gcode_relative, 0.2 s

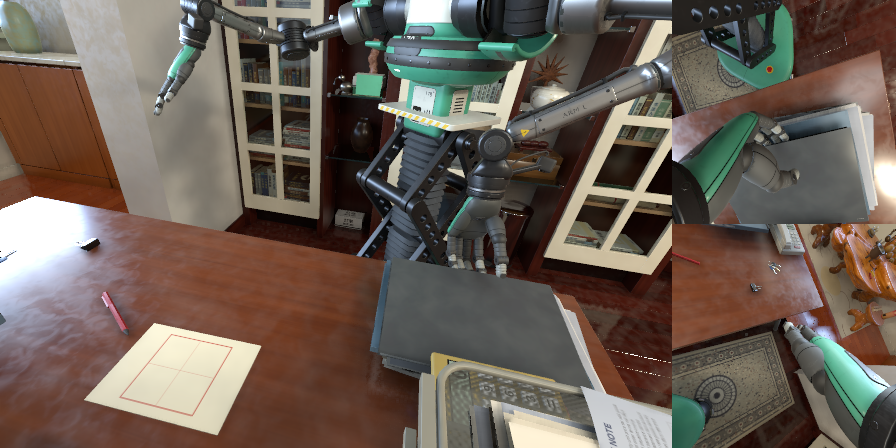R 513 -306 280, -34 5 -94, 92 -17 -34, 30, tips 55 104 75, 27 144 96, 5 153 102, -18 145 97, -39 120 89. L 188 408 103, 30 68 -67, 27 61 75, 47, tips 15 -16 125, 21 -77 126, 5 -80 124, -12 -78 122, -27 -86 108. Camera 658 632 446, -46 -73 -51, -86 51 5

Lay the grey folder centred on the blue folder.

T1 G91 G1 X0.0 Y-0.1 Z0.0 A0.0 B0.0 C0.0 S29.8
T2 G91 G1 X-3.3 Y-7.6 Z1.4 A-2.9 B1.0 C0.0 S58.3
T2 M100 (thumb) -0.1 3.0 0.0
T2 M100 (index) 0.0 -3.0 0.0
T2 M100 (middle) -0.4 -4.1 0.7
T2 M100 (ring) 0.0 -3.1 0.0
T2 M100 (little) 0.0 -1.6 -0.2
